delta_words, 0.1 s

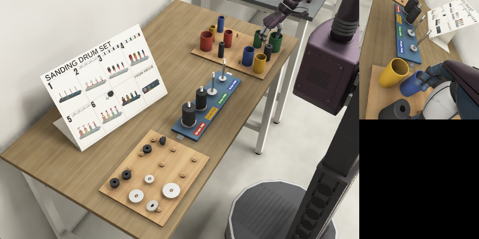R 374 989 1340, -1 100 -1, -92 -1 -40, 50, tips 12 8 105, 20 71 106, 5 71 106, -8 34 55, -18 33 50. Base. Camera 1107, 0 74 67, 100 0 0

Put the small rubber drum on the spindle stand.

R right 2 down 15 away 2 tipaway 0 open 1t500500500r500500500l500500500 B500500500
